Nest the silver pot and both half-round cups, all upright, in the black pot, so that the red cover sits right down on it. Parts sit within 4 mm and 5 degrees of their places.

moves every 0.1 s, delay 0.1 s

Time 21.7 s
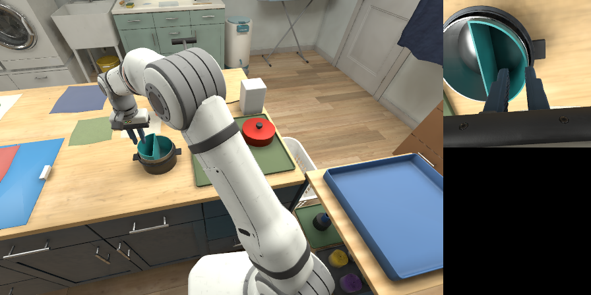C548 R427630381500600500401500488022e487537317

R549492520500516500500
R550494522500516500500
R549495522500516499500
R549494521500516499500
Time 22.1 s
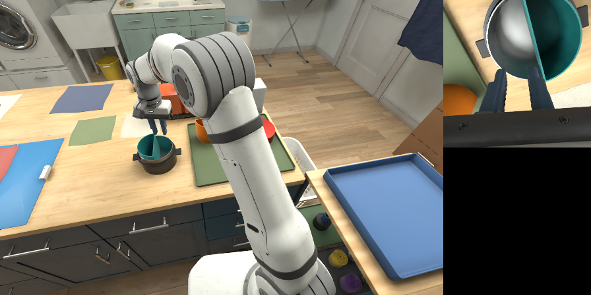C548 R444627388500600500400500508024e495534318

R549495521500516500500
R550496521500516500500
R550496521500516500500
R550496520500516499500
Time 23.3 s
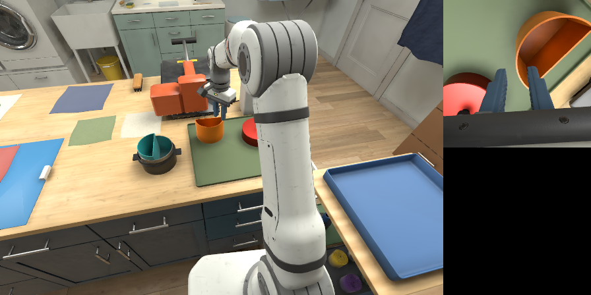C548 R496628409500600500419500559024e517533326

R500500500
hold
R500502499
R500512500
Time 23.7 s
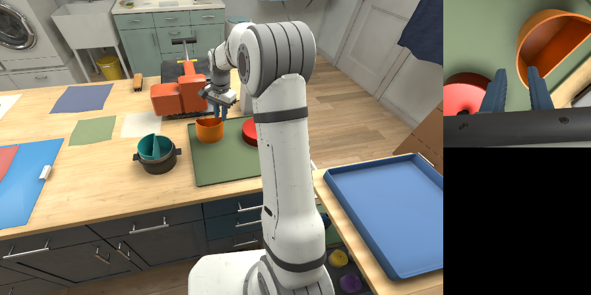C548 R496629409501600500419500559024e517533327

R499522500
R499526500
R500520500
R500511500
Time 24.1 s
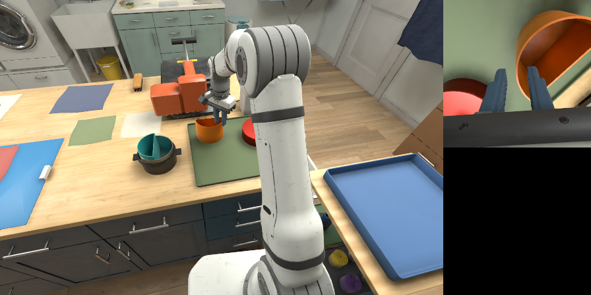C548 R496636409501600500419501559024e516535329

R500504500
hold
R500499499500500500476
hold
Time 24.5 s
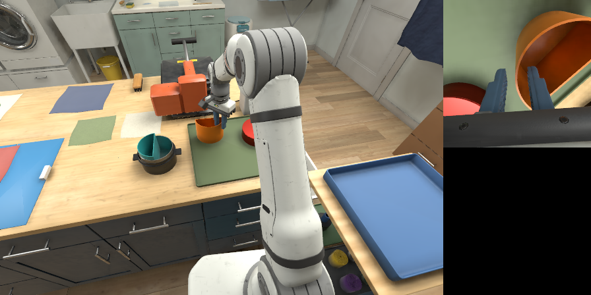C548 R496639410501600500419500559024e515536330

R500500500
hold
hold
hold
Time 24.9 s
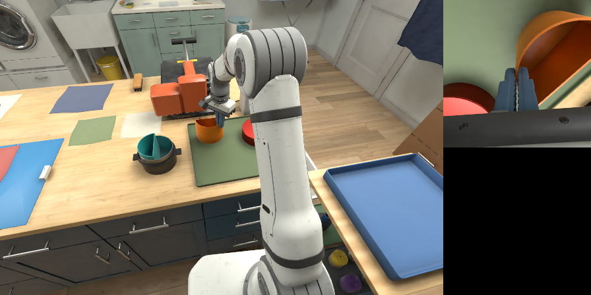C548 R496639409501600500419500559003e515536330

hold
hold
R500487500
R499475499500498500500
R495467498500491500500
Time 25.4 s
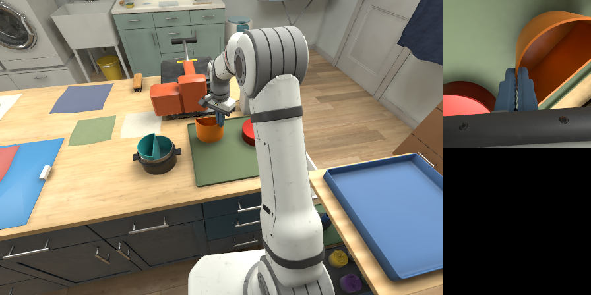C548 R496636409501600500419501559002e516535329

R491469496500485500500
R487473496500481500500
R485477495500480500500
R483480494500480501500
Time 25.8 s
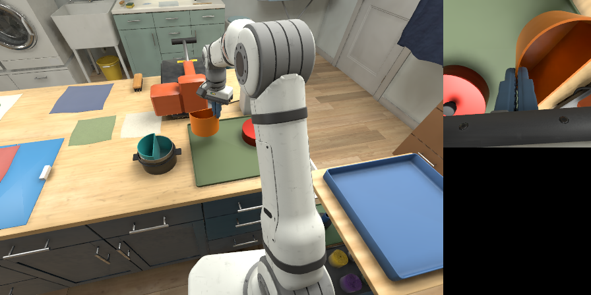C548 R491623408501600500407501537002e515531324

R481483493500480501500
R479484492500480500500
R478485493500480500500
R477487493500480500500
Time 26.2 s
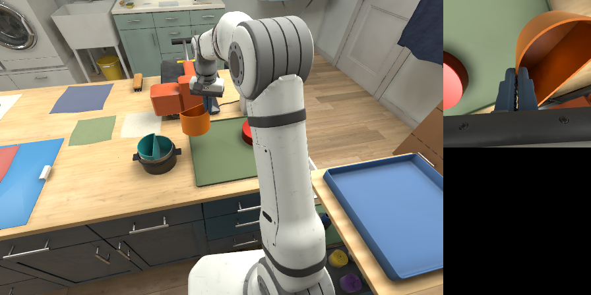C548 R483616405500600501400500508002e512530321

R477490492499480500500
R475492492500480500500
R475493491500480501500
R476494491500481501500
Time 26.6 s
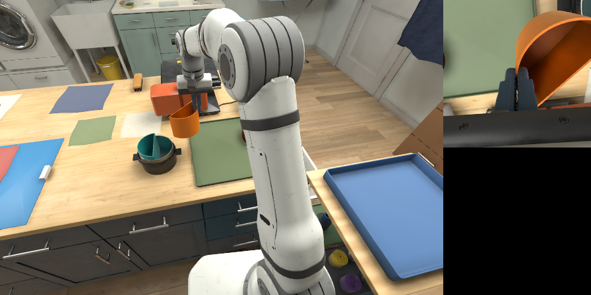C548 R473613402500600501402500480002e509530319

R477494491500481500500
R476494491500481500500
R475494491500481500500
R475494491499480501500
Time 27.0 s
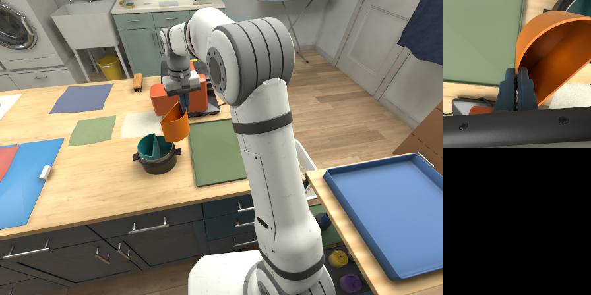C548 R463610398500600501411500454002e505530318

R475495492499480501500
R475495493500480500500
R475496492500480500500
R474498491500481500500
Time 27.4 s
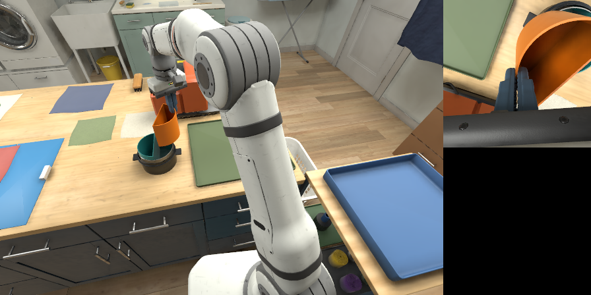C548 R452608395500600500429500430002e500531318

R475502491500483500500
R481507493500488500500
R489512495
R496510498500499501500
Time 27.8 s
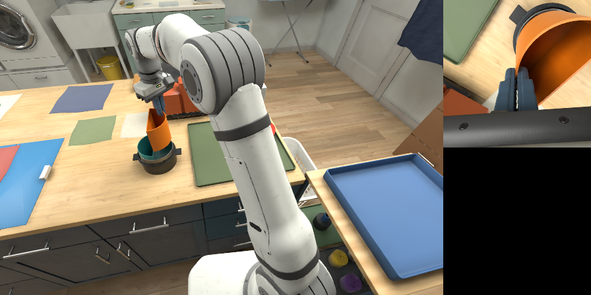C548 R444611392500600500442500419002e496533318

hold
hold
hold
R500500500
R500502500
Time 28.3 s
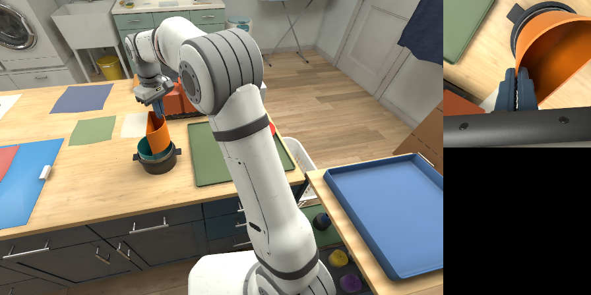C548 R444612392499600500442500419002e496533318

R501504500
R501506500
R501506500
R500506499
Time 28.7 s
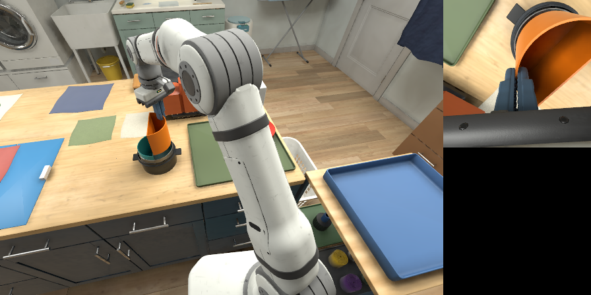C548 R444614392499600500442500419002e496533318

R500506499
R499506500
R499505500
R499505500
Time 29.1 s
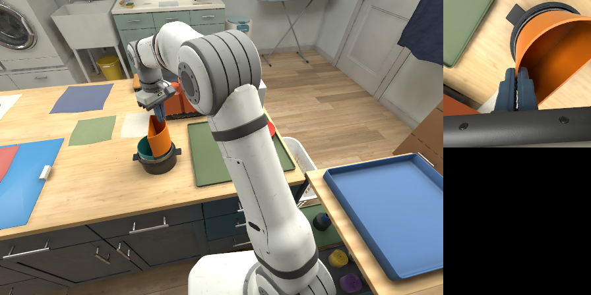C548 R444617392499600500442500419002e496534318

R500505499
R500506500
R500505500
R500505500
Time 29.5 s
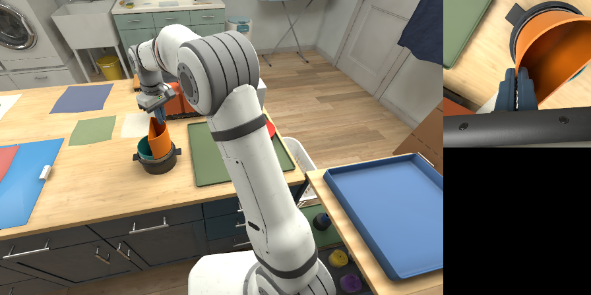C548 R444619392499600500442500419002e495534319

R500503500
R500502500
hold
hold
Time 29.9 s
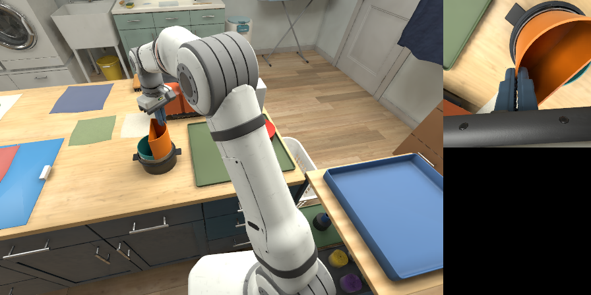C548 R444621392499600500442500419002e495534319

R500507500
R500516500
R500526500
R501530500
